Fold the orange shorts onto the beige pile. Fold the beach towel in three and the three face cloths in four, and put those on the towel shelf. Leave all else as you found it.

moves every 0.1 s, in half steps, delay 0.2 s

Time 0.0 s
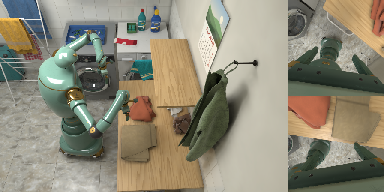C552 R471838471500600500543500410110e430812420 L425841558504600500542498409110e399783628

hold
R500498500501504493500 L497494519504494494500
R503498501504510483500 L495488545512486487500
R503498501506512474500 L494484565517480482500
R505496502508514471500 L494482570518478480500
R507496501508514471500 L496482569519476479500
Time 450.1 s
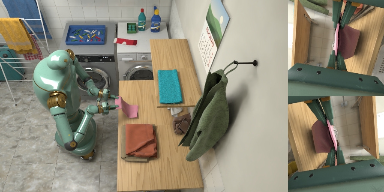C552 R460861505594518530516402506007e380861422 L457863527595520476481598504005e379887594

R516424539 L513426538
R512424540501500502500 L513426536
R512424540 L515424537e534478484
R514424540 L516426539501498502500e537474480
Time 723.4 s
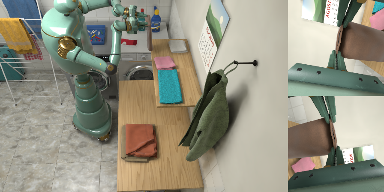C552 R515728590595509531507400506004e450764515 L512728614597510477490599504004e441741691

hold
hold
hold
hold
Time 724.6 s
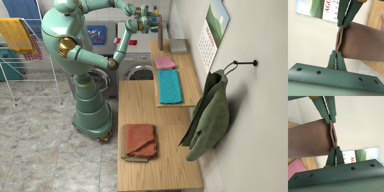C552 R540728592595509531508400506004e453756520 L537728616597511477490599504004e445739683

R568498502 L571500503e511482463
R564498502 L566502503
R548500502 L548500502
R532500500 L532500500
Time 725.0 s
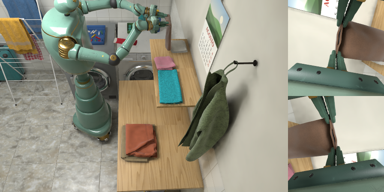C552 R555728593595509531508400506004e455750527 L553728617597511477490599505004e447736675

R523500499500502500500 L524502501
R520502501 L522502502
R512502502
hold
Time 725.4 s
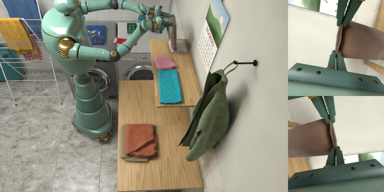C552 R561728593595509530508400505004e456748530 L559729617597511477490599505004e448735671

L498498501
R497496499
hold
hold
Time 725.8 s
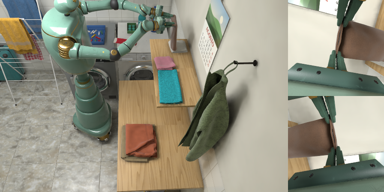C552 R562729593595509530508400506004e456747532 L560729617597511477490599505004e449735669

hold
hold
hold
hold
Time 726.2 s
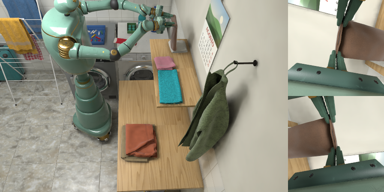C552 R562729593595509530508400506004e456747532 L560729617597511477490599505004e449735669

hold
hold
hold
hold
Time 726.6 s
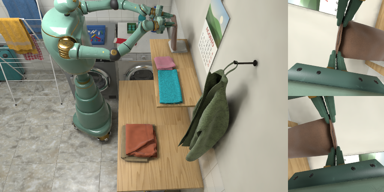C552 R562729593595509530508400506004e456747532 L560729617597511477490599505004e449735669

hold
hold
hold
hold
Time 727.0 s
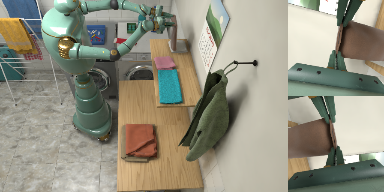C552 R562729593595509530508400506004e456747532 L560729617597511477490599505004e449735669

hold
hold
hold
hold
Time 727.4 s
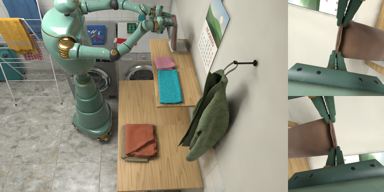C552 R562729593595509530508400506004e456747532 L560729617597511477490599505004e449735669

hold
hold
hold
hold
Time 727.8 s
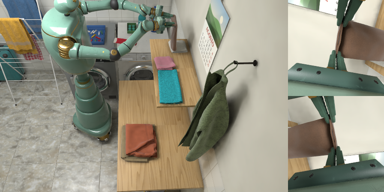C552 R562729593595509530508400506004e456747532 L560729617597511477490599505004e449735669

hold
R487514501 L487514501500500500500
R478530500500500500500 L478530500
R477536501501500502500 L474536500501500502500
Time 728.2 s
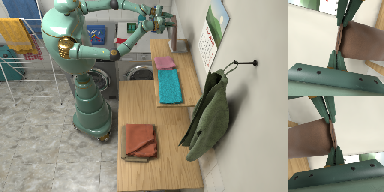C552 R562729593595509530508400506004e456747532 L560729617597511477490599505004e449735669

R476536499 L474536500
R467536498499500503500 L469536498500500504500
R458536498500500504500 L459534495
R453534496500500504500 L455532497500500504500
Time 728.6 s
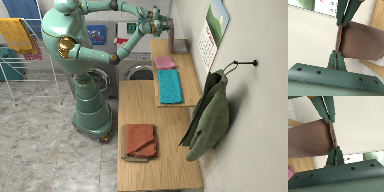C552 R557737593595511530509401505004e455753528 L554737617596512477488599505004e448740674

R451534496500500504500 L454534497500500504500
R456534499500500506500 L455536497500500506500
R461536499500500506500e489522479 L459538495500500506500e491514521
R461538501499500507500e488522481 L461540494500500506500
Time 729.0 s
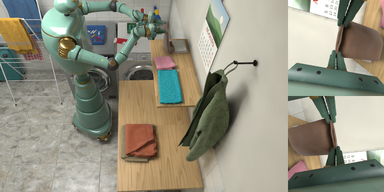C552 R546745592594515530513401506004e452763522 L544746616596516477485599504004e445747681

R461540499499500507500 L459542495500500506500
R461536501500500506500 L460540497500500506500
R461538501500500506500 L461540499499500509500
R470538500500500511500 L470538500500500511500
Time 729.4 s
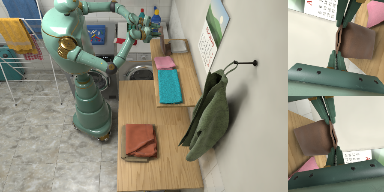C552 R539753592594518530517402506004e450767519 L537753615595519477481598504004e444750684

R478540498499500513500 L476538499501502513500
R482538499499500513500 L480538499501500513500
R480538499499500513500 L480538499499500513500
R478538498499500513500 L478538500499500513500
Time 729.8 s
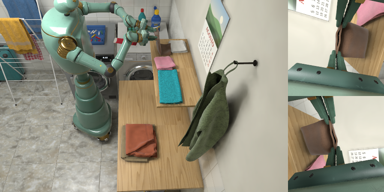C552 R532762591592526530525403506004e447773517 L530762615593527476473596504004e442755687

R478538498499500513500 L478534500499500513500
R487524499 L487522499
R496508500
R500502500501500502500 L499500498501500502500
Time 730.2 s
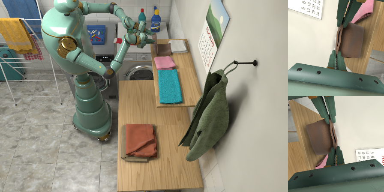C552 R528769591590533530532406507004e445775516 L526769615591534476466594503004e441756688

R500500500 L500500500
hold
hold
hold
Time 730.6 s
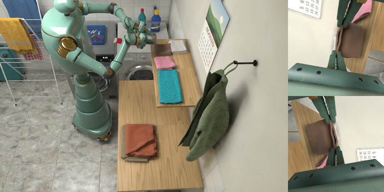C552 R529770591589533530533406507004e445776516 L526770615591535477465594504004e441757687

R489480500 L489480500
R480462499499500498500 L478462500499500498500
R476454499 L474452500
R476454499499500498500 L474454500501500497500
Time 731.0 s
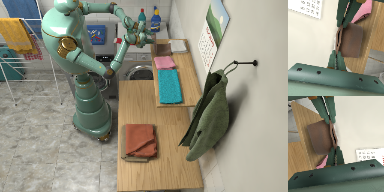C552 R527767591589533530533406507004e445776516 L525767615591535476465594503004e441756688

R476456499501500497500 L476454499501500497500e501474508
R478460498501500497500 L478458500
R485474500 L487474499499500498500
hold
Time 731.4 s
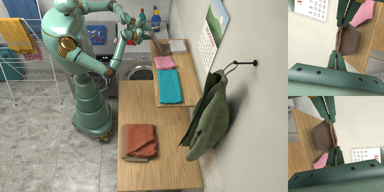C552 R522758591590531530531405506004e446773515 L520757615592533476467594504004e441752690

L498498501500500500500
hold
hold
hold
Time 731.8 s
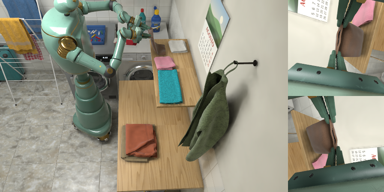C552 R521756591590531530530405506004e447772516 L518755615592532476468595504004e441751690

hold
hold
hold
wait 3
R520478501500500496500 L522478500500500496500
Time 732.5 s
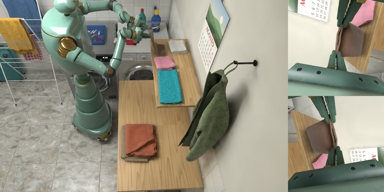C552 R521756591590531530530405506004e447772516 L518755615592532476468595504004e441750690

R541458500500500489500 L543456500500500489500
R552448500499500487500 L552446500501500487500
R552446500501500487500 L551448503501500487500
R551444503501500487500 L551446503501500487500
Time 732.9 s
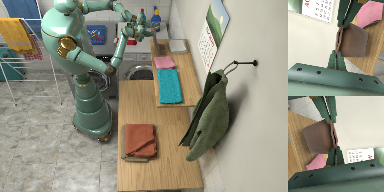C552 R528749591592526530525403507004e449768517 L526748615593527477473596504004e442748688

R549446504501500487500 L549450504499500487500
R554456504501500487500 L554458504499500487500
R557466502502500488500 L558468504502500488500
R557472502500500489500 L560472504502502488500
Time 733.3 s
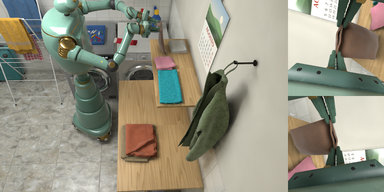C552 R540738592594517530516402506004e452761521 L537738616595519477481598504004e445744683

R553474502500500489500 L557476502500500489500
R546484503501500491500 L548484502501500491500
R539492501501500493500 L538492502501500493500
R523496499500500494500 L522496502
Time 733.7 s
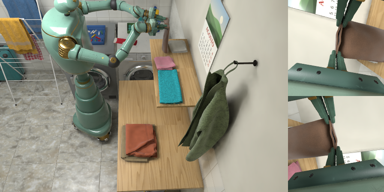C552 R551734593595512530511401506004e454756525 L549734616596514477487599505004e446742678

L506498500498500496500
L498498501
hold
hold
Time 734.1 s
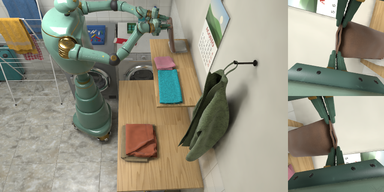C552 R555733593595509530508400506004e455754527 L553734617597511477490599505004e447742675

hold
hold
hold
hold
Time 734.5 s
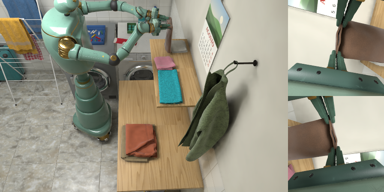C552 R555733593595509530508400506004e455754527 L553734617597511477490599505004e447742675

hold
hold
hold
hold
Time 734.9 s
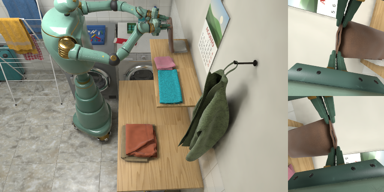C552 R555733593595509530508400506004e455754527 L553734617597511477490599505004e447742675

hold
hold
hold
hold
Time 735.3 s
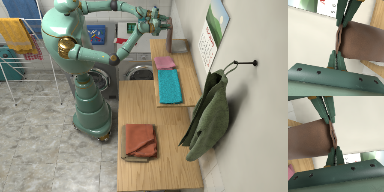C552 R555733593595509530508400506004e455754527 L553734617597511477490599505004e447742675

hold
hold
hold
hold
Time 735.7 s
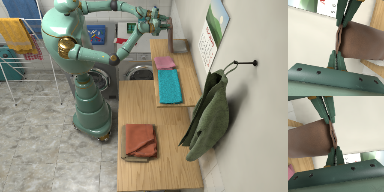C552 R555733593595509530508400506004e455754527 L553734617597511477490599505004e447742675

hold
hold
hold
hold
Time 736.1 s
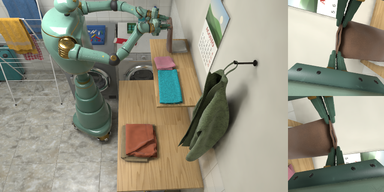C552 R555733593595509530508400506004e455754527 L553734617597511477490599505004e447742675

hold
hold
hold
hold
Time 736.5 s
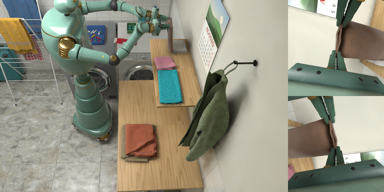C552 R555733593595509530508400506004e455754527 L553734617597511477490599505004e447742675

hold
hold
hold
hold
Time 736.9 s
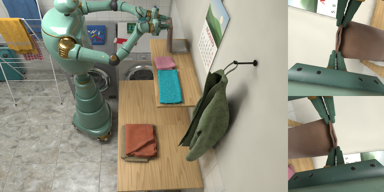C552 R555733593595509530508400506004e455754527 L553734617597511477490599505004e447742675

hold
hold
hold
hold
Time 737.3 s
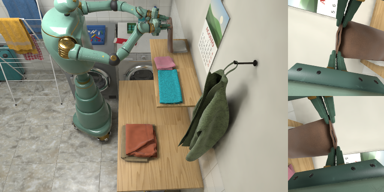C552 R555733593595509530508400506004e455754527 L553734617597511477490599505004e447742675

hold
hold
hold
R491512499500500500500 L491512499500500500500
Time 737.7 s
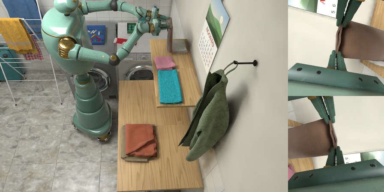C552 R555733593595509530508400506004e455754527 L553734617597511477490599505004e447742675

R482524499501500502500 L483524501501500502500e495510515
R469530498500500504500 L470530500500500504500e494510522
R458530498500500504500 L458530498500500504500e490518528
R454534497500500504500 L454534497500500504500
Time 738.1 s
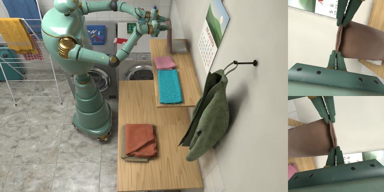C552 R553737592595511530509401505004e454757526 L551737617596512477489599505004e447743676

R452536498500500504500e488528475 L452536498500500504500
R450544499499500507500 L447546498501500508500
R446552501500500511500 L443554498501500513500
R444558499499500513500 L443558498499500513500
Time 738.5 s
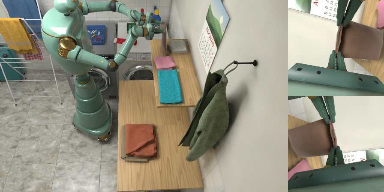C552 R543745592594514530513401506004e452763521 L541745616596516476485599504004e445747682

R441562498500500515500 L445562497500500515500
R454562497499500518500 L455560497499500518500
R469558498499500520500 L470558500499500520500
R476558499500500522500 L477560501499500520500
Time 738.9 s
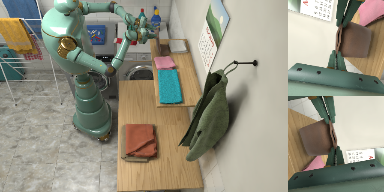C552 R531757591592523530522403506004e448772517 L529757616594525476475597504004e442754687

R479554502499500520500 L479556502499500518500
R487534501498500512500 L486534502501500513500e498500505
R494512500 L492512501500500506500
hold
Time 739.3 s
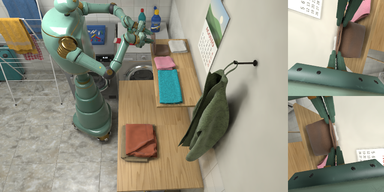C552 R526769591589535530535407507004e445776516 L524769616590537476463593503004e440758689

R500500500501500502500
L500498500
R500498500499500503500
hold
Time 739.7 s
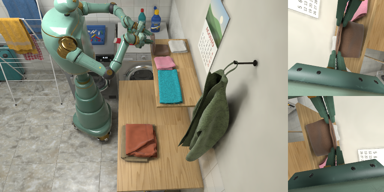C552 R526770591588536530536407507004e445777516 L523770616589538476462592503004e440757689

hold
L497498499
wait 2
L500498500
hold
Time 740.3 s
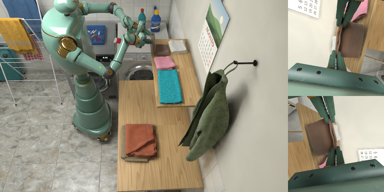C552 R526770591588537530537407507004e445776516 L523770616589538476462592503004e440757689

R506502500500500506500 L506502500500500506500
R519506499500502515500 L521506498501500517500
R530510499500502522500 L532510498499502524500
R533512497499502524500 L535510496499504524500
R532518498500502526500 L532516498499502524500
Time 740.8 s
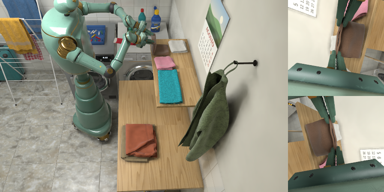C552 R528771591586543529543410507004e446775517 L526771615586544476455589503004e441755687

R530528500500502526500 L530524499500502526500
R530534500500502526500 L530532499500502526500
R530534499498502527500 L532534500500502526500
R525534498499502524500 L528536499499502524500
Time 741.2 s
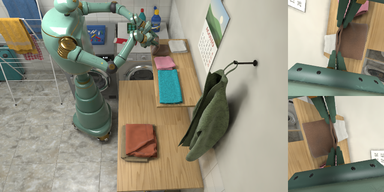C552 R535776591577558528559419507004e450769523 L533775615576559474440580504004e444751682

R519534499499502520500 L519536499498502520500
R513536499501500517500 L513536499499500518500
R513536499501500517500 L511536500501500517500
R510530498499500513500 L509528501501500513500
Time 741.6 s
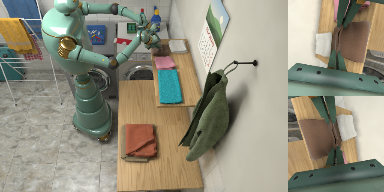C552 R540784591566570526571430506004e452765529 L539783615565571472427569504004e447750674

L504514498
hold
hold
L496500502
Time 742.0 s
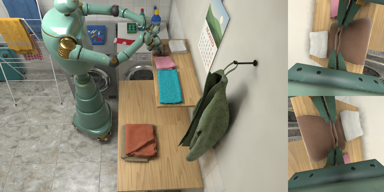C552 R542789591561575526576435507004e453764533 L541788615560575472423563504004e448750668

R499500498501500502500
hold
L501502502
R498498501
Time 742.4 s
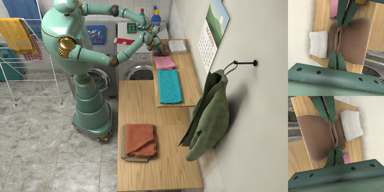C552 R542789591561575527576435507004e453764533 L540788615560575472423564504004e448750669

hold
hold
hold
R506500500501500502500 L508500499502500504500
R513502499500500504500 L514502498500500504500
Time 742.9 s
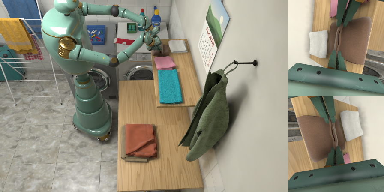C552 R542789591561575527576435507004e453764533 L540788615560575472423564504004e448751669

hold
R502500499 L502500499
hold
L498498501
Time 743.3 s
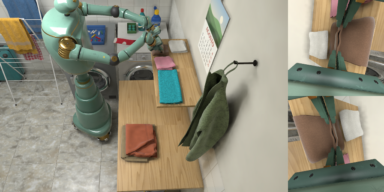C552 R544789591560576527577437507004e453762535 L543789615559576472422562504004e449750665

L498498501501500502500
hold
hold
hold
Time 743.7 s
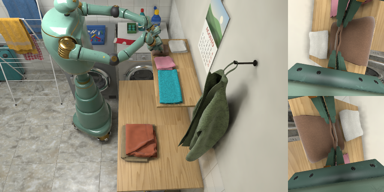C552 R544789591560576526577437507004e453762535 L543788615559576472422562504004e449750665

hold
L497498499
L497496499
hold
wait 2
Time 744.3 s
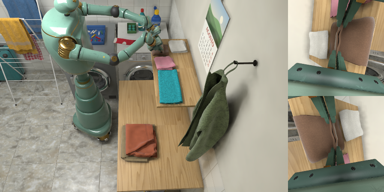C552 R544789591560576526577437507004e453762535 L542788615559576472422562504004e449750665

R498496501500500500516 L497498499500500500516
R500494500500500500536 L497494499500500500536
R499492498 L498492501
R497490499499500498500 L498488501499500498500
R495476498501500491500 L496476502501500491500
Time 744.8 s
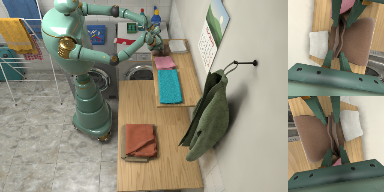C552 R544789591560576526577437507038e453762535 L542788615559576472422562504038e449750665

R492460497500500485500 L494460502499500483500
R491452495500500478500 L493452503500500478500
R491456495501500480500 L493454503501500480500e494490533
R495472498501500487500 L494472502499500487500e497486523
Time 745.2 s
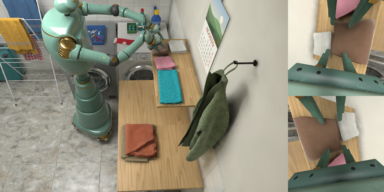C552 R544784590564572527573432507040e453762532 L542783615563572472426567504040e448749669

L498490501e499494509
hold
hold
hold
